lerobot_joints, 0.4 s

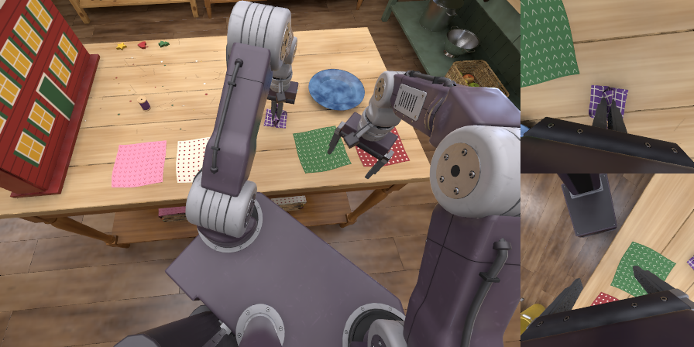R joints -36 36 89 0 55 36, 403 59 108, 0 0 -100, 0 100 0, 110. L joints 23 47 89 0 43 3, 457 354 20, 0 0 -100, -44 90 0, 5. Torso joints 607. Camera -10 41 698, 34 28 -90, 64 -77 0
{"right_j1.pos": -35.7, "right_j2.pos": 36.0, "right_j3.pos": 88.7, "right_j4.pos": 0.0, "right_j5.pos": 55.3, "right_j6.pos": 35.7, "right_grip.pos": 100, "left_j1.pos": 22.8, "left_j2.pos": 47.5, "left_j3.pos": 89.3, "left_j4.pos": 0.1, "left_j5.pos": 43.3, "left_j6.pos": 3.4, "left_grip.pos": 5, "t1.pos": 607.1}

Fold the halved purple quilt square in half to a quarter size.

{"right_j1.pos": -35.7, "right_j2.pos": 36.0, "right_j3.pos": 88.8, "right_j4.pos": 0.0, "right_j5.pos": 55.2, "right_j6.pos": 35.7, "right_grip.pos": 100, "left_j1.pos": 22.8, "left_j2.pos": 44.2, "left_j3.pos": 89.2, "left_j4.pos": 0.1, "left_j5.pos": 46.7, "left_j6.pos": 3.4, "left_grip.pos": 6, "t1.pos": 607.2}
